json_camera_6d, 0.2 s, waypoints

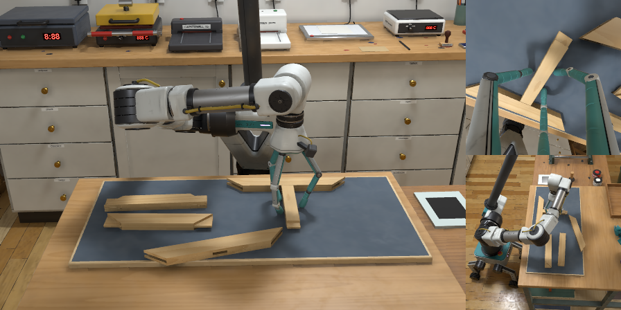R 126 113 1276, 1 90 44, -100 1 2, 51, tips 0 -34 199, 26 17 200, -26 17 199. Camera 692, -1 -90 -44
{"arm": {"position": [0.126, 0.113, 1.276], "rotation": [-0.015, 0.444, -0.896, -1.000, 0.007, 0.020], "gripper": 0.051, "thumb": [0.000, -0.034, 0.199], "index": [0.026, 0.017, 0.200], "middle": [-0.026, 0.017, 0.199]}}

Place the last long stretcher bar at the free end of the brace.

{"arm": {"position": [0.126, 0.113, 1.276], "rotation": [-0.027, 0.441, -0.897, -1.000, -0.005, 0.028], "gripper": 0.054, "thumb": [0.000, -0.035, 0.199], "index": [0.029, 0.017, 0.200], "middle": [-0.029, 0.018, 0.199]}}
